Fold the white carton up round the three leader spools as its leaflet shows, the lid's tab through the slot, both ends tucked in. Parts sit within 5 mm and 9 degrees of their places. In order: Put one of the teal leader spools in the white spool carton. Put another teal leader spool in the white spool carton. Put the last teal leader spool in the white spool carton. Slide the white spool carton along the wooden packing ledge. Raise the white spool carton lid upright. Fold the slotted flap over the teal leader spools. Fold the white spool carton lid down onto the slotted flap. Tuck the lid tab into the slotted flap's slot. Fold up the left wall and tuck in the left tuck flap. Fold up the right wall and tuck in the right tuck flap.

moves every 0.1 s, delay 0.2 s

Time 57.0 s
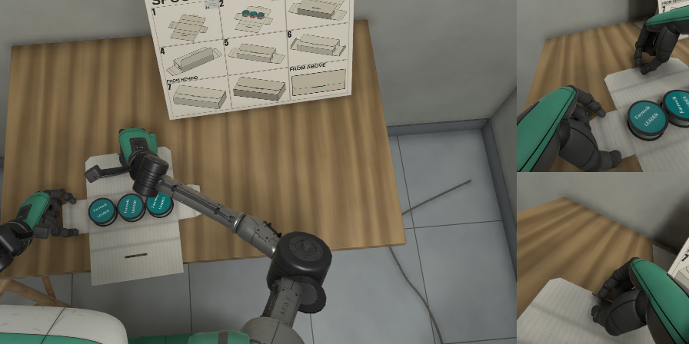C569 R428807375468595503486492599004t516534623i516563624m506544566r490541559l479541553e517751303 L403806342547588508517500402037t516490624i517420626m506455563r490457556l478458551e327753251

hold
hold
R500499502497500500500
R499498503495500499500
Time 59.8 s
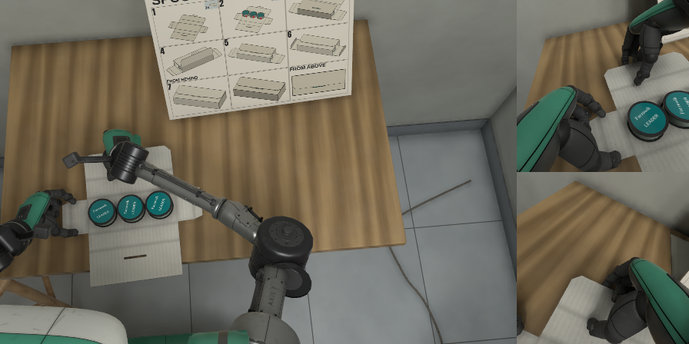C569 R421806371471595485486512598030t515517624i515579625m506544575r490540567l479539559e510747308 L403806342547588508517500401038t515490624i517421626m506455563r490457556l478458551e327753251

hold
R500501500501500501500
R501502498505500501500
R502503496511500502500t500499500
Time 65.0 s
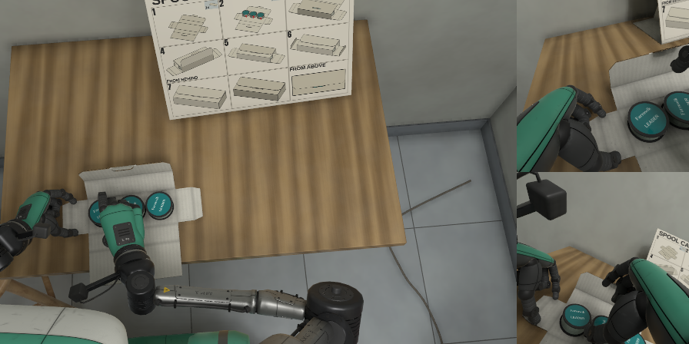C569 R426787336463582543488450586042t515508625i515586626m507544574r490540566l479539559e532759284 L403806342547588508517500401038t515491624i517421626m506455563r490457556l478458551e326752252

R505516478506501501500t500498500i500502500 L495489532498499500500
R504520479507501501500 L496487531497499500500
R502521485506500501500t500498500i500502500 L496492521496499500500
R501521487505500501500e499504492 L497496515496500499500
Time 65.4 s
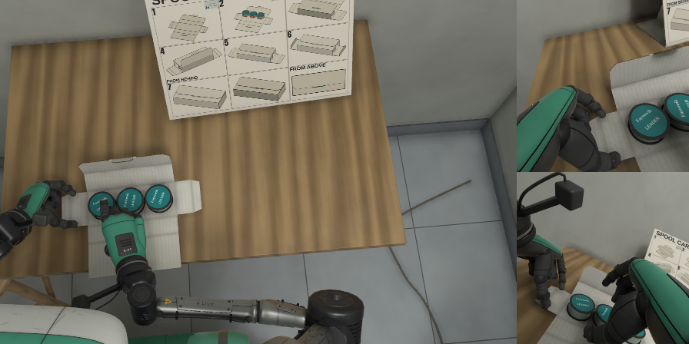C569 R427792330463580548489445583044t515506625i515587626m507544574r490540566l479539559e533762278 L402804351547588506518497402038t514491624i517421626m506455563r490457556l478458551e329753259

R501520490504500501500 L497497514496500499500
R500514498 L498498509497499499500
R499507507501500500500
R498502511 L500499500500500500500
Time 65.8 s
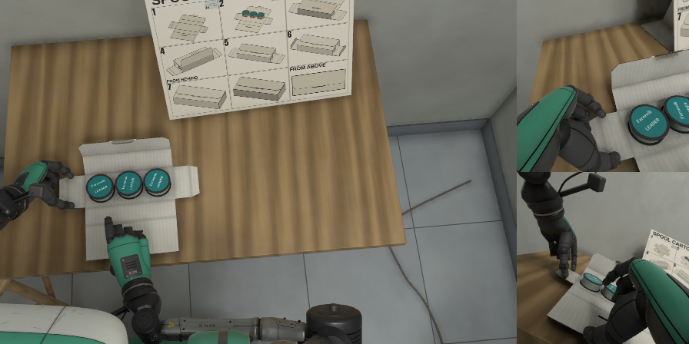C569 R427799326462576553490439579046t515505625i515589626m507544574r490540566l479539559e532763275 L401802356548588501517492402038t514491624i517421626m506455563r490457556l478458551e330752263

R498501511499500500500t500499500 L500500500
R499501509493500499500 L500501500501500500500
R500501507487500498500 L500502499502500501500
R500500505484500497500 L501503499503500501500
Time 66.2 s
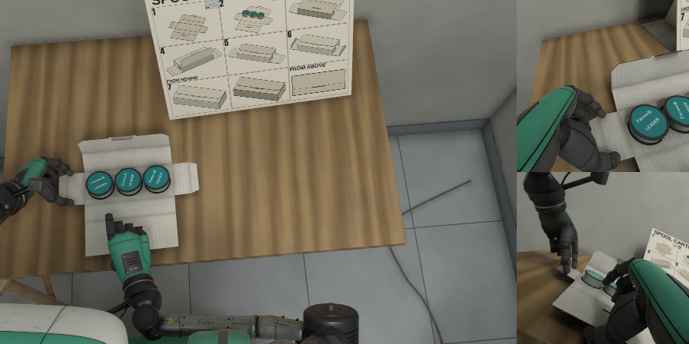C569 R427801330462576553490440580047t515504625i515589626m507544574r490540566l479539559e531764277 L401802357548588500518491402038t514491624i517421626m506455563r490457556l478458551e330753264

R499500505484499497500i500501500 L501503499504500500500
R499500505484499497500e498493515 L501503499504500500500
R499500505484500498500e497492516 L500503498503500501500
R499501505484500498500 L500503499503500501500
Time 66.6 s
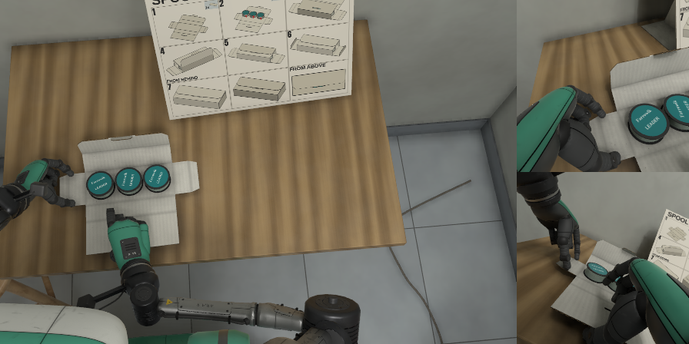C569 R426802332464587533488460591048t515504624i515589626m507544574r490540566l479539559e531761281 L401803357548588504518495402038t514491624i516421626m506455563r490457556l478458551e330753262

R499501505483500497500t501500500i500501500 L500504499503500501500
R499502505482500497500t500505500i500496500m500500499r500500499l500500499 L501509499
R499502505483500497500t501507500i501494500m500500497r500500497l500500497 L501513499
R500501503489500498500 L500510499
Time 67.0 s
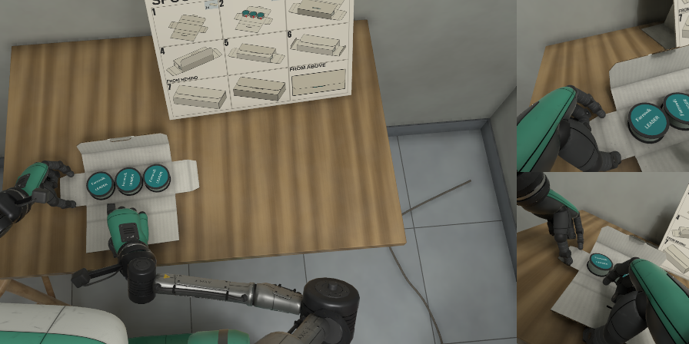C569 R426803333467594511488484598049t515503624i515590626m507544574r490540566l479539559e529758287 L401805357546588508518499402038t515491624i516421626m506455563r490457556l478458551e331755261

Rt501499500i500503500m500500502r500500501l500500501
Rl500500502
Rt501497500
Rl500500501 L500508499499500500500
